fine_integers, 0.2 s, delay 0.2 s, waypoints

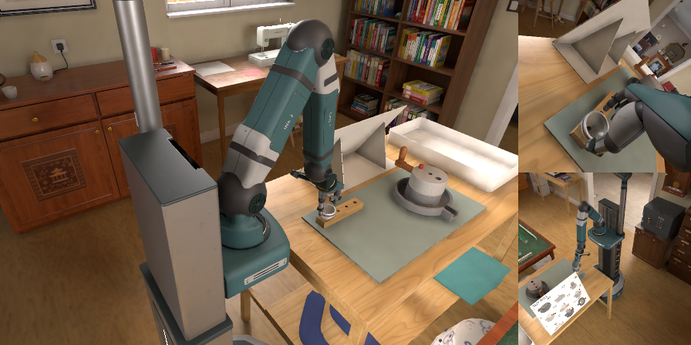R 450 91 860, 0 0 -100, 98 19 0, 43, tips 16 7 124, 16 87 126, 6 43 74. Base. Camera -245 -521 1593, 47 69 -56, 83 -55 1
44962,9109,86012,-19942,-24275,64,4278,1556,717,12421,1570,8666,12569,640,4324,7431,0,0,0

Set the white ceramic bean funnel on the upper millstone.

44871,9094,84903,-19980,-24282,62,3729,1546,909,12418,1546,8305,12569,641,4309,7278,-3,0,5
